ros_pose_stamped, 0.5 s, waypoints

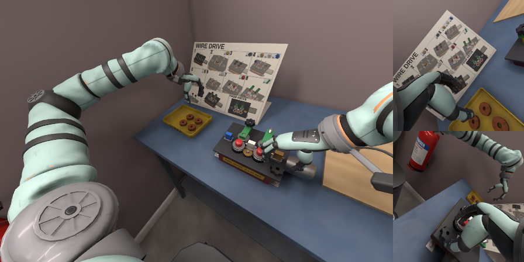R 425 9 108, 0 0 -100, 4 100 0, 45, tips 12 11 104, 20 68 105, 5 68 105. L 553 345 143, 0 1 -100, -97 22 0, 48, tips 13 -9 105, 20 -70 105, 5 -70 106. Base. Camera 191 51 414, 54 47 -70, 55 -83 -13
right_pose: {position: {x: 0.4248, y: 0.0091, z: 0.1082}, orientation: {x: -0.019, y: -1.000, z: 0.000, w: 0.002}}
right_gripper: {position: 0.0447}
right_thumb: {thumb_x: 0.0124, thumb_y: 0.0105, thumb_z: 0.1040}
right_index: {index_x: 0.0198, index_y: 0.0678, index_z: 0.1052}
right_middle: {middle_x: 0.0055, middle_y: 0.0678, middle_z: 0.1055}
left_pose: {position: {x: 0.5528, y: 0.3447, z: 0.1430}, orientation: {x: -0.623, y: 0.782, z: 0.002, w: 0.002}}
left_gripper: {position: 0.0483}
left_thumb: {thumb_x: 0.0129, thumb_y: -0.0087, thumb_z: 0.1048}
left_index: {index_x: 0.0203, index_y: -0.0697, index_z: 0.1054}
left_middle: {middle_x: 0.0054, middle_y: -0.0695, middle_z: 0.1055}
base: {forward: 0.0000, left: 0.0000, turn_left: 0.000}

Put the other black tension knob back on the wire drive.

right_pose: {position: {x: 0.4249, y: 0.0073, z: 0.0788}, orientation: {x: -0.024, y: -1.000, z: 0.001, w: -0.003}}
right_thumb: {thumb_x: 0.0128, thumb_y: 0.0101, thumb_z: 0.1042}
right_index: {index_x: 0.0204, index_y: 0.0673, index_z: 0.1054}
right_middle: {middle_x: 0.0055, middle_y: 0.0679, middle_z: 0.1055}
left_pose: {position: {x: 0.5525, y: 0.3444, z: 0.1433}, orientation: {x: -0.623, y: 0.782, z: 0.001, w: 0.002}}
left_gripper: {position: 0.0490}
left_thumb: {thumb_x: 0.0130, thumb_y: -0.0088, thumb_z: 0.1048}
left_index: {index_x: 0.0203, index_y: -0.0699, index_z: 0.1054}
left_middle: {middle_x: 0.0053, middle_y: -0.0695, middle_z: 0.1055}
